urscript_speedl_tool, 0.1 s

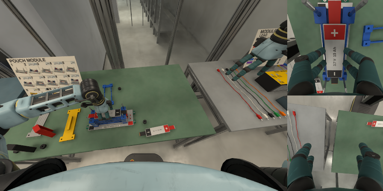R 440 281 323, 0 100 0, -97 0 -25, 112, tips 19 -66 131, 19 66 131, -19 66 131, -19 -66 131. L -210 518 241, 1 100 0, -12 0 99, 40, tips 19 27 131, 19 -30 131, -19 -30 131, -19 27 131. Base. Head 0 54. Camera 621, 0 81 58, 100 0 0

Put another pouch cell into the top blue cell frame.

speedl(in_tool([0.000, 0.000, 0.000, 0.00, 0.00, 0.00]), a=5) # right
rq_move(0) # right
set_thumb([0.000, 0.000, 0.000]) # right
set_index([0.000, 0.000, 0.000]) # right
set_middle([0.000, 0.000, 0.000]) # right
set_ring([0.000, 0.000, 0.000]) # right
speedl(in_tool([0.000, 0.000, 0.000, 0.00, 0.00, 0.00]), a=5) # left
rq_move(208) # left
set_thumb([0.000, 0.000, 0.000]) # left
set_index([0.000, 0.000, 0.000]) # left
set_middle([0.000, 0.000, 0.000]) # left
set_ring([0.000, 0.000, 0.000]) # left
set_base([0.000, 0.000, 0.00])
set_head([0.00, 0.00])
